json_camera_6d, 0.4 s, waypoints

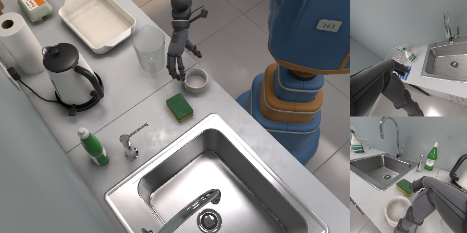R 54 -183 1154, 43 65 62, -60 73 -34, 96, tips 17 -13 122, 29 106 123, 6 107 125, -18 107 121. L 466 -65 742, 4 45 89, 11 -89 45, 96, tips 17 13 122, 29 -106 123, 6 -107 125, -18 -107 121. Camera 1910, -4 -45 -89
{"right": {"position": [0.054, -0.183, 1.154], "rotation": [0.672, 0.227, -0.705, -0.599, 0.725, -0.338], "gripper": 0.096, "thumb": [0.017, -0.013, 0.122], "index": [0.029, 0.106, 0.123], "middle": [0.006, 0.107, 0.125], "ring": [-0.018, 0.107, 0.121]}, "left": {"position": [0.466, -0.065, 0.742], "rotation": [-0.993, -0.080, 0.090, 0.112, -0.888, 0.445], "gripper": 0.096, "thumb": [0.017, 0.013, 0.122], "index": [0.029, -0.106, 0.123], "middle": [0.006, -0.107, 0.125], "ring": [-0.018, -0.107, 0.121]}}

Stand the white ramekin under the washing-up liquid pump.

{"right": {"position": [0.084, -0.139, 1.196], "rotation": [0.672, 0.226, -0.705, -0.598, 0.727, -0.336], "gripper": 0.096, "thumb": [0.017, -0.013, 0.122], "index": [0.029, 0.106, 0.124], "middle": [0.006, 0.107, 0.125], "ring": [-0.018, 0.107, 0.121]}, "left": {"position": [0.465, -0.065, 0.742], "rotation": [-0.993, -0.081, 0.089, 0.112, -0.888, 0.446], "gripper": 0.096, "thumb": [0.017, 0.013, 0.122], "index": [0.029, -0.106, 0.123], "middle": [0.006, -0.107, 0.125], "ring": [-0.018, -0.107, 0.121]}}
